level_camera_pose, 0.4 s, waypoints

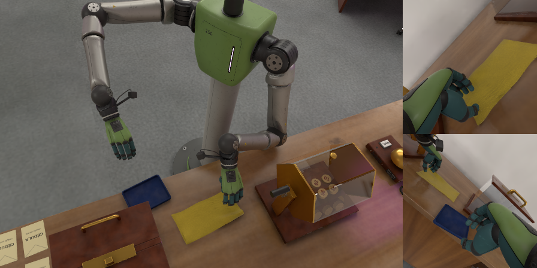R -208 943 561, 12 97 -22, 50 -25 -83, 28, tips 15 25 124, 21 69 125, 4 69 125, -13 68 122, -28 71 109. L 157 1047 438, 2 100 -6, -17 6 98, 30, tips 15 -25 124, 21 -70 125, 4 -71 125, -13 -69 122, -27 -72 109. Camera 1094, 5 82 57, 100 -6 0
R448736390512597478550475417028t500500500i500500500m500500500r500500500l500500500 L539762359502600494483506598030t500500500i500500500m500500500r500500500l500500500

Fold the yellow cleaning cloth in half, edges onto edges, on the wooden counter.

R448736390512597478550475417029t500499500i500501500l500501500 L542765365504600496465505593025t499499500i499502500m500505500r500502500l500502500
